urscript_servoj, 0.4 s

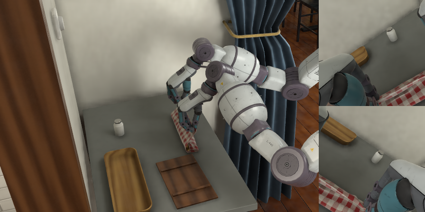R joints 44 22 -6 97 30 -85 -5, 775 -288 944, 0 0 -100, 96 27 0, 0, tips 21 49 154, 31 61 154, 6 60 154. L joints 63 8 -55 95 8 -102 68, 724 -101 947, -1 0 -100, -96 -28 1, 0, tips 21 -47 155, 30 -63 155, 6 -60 154. Torso joints 526. Base. Camera 653 1311 1912, 11 -85 -52, -99 -8 -9
servoj([0.7713, 0.3806, -0.1018, 1.6843, 0.5211, -1.4827, -0.0941]) # right
rq_move(255) # right
set_thumb([0.021, 0.049, 0.154]) # right
set_index([0.031, 0.061, 0.154]) # right
set_middle([0.006, 0.060, 0.154]) # right
servoj([1.0912, 0.1385, -0.9670, 1.6497, 0.1385, -1.7810, 1.1824]) # left
rq_move(255) # left
set_thumb([0.021, -0.047, 0.155]) # left
set_index([0.030, -0.063, 0.155]) # left
set_middle([0.006, -0.060, 0.154]) # left
set_torso([0.526])
set_base([0.000, 0.000, 0.0000])

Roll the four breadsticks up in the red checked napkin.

servoj([0.8086, 0.3575, -0.1268, 1.5956, 0.5029, -1.4328, -0.1107]) # right
set_thumb([0.025, 0.083, 0.140]) # right
set_index([0.028, 0.041, 0.145]) # right
set_middle([0.007, 0.051, 0.149]) # right
servoj([1.0958, 0.1368, -0.9585, 1.5705, 0.1382, -1.7079, 1.1627]) # left
set_thumb([0.026, -0.084, 0.139]) # left
set_index([0.028, -0.041, 0.145]) # left
set_middle([0.007, -0.051, 0.149]) # left
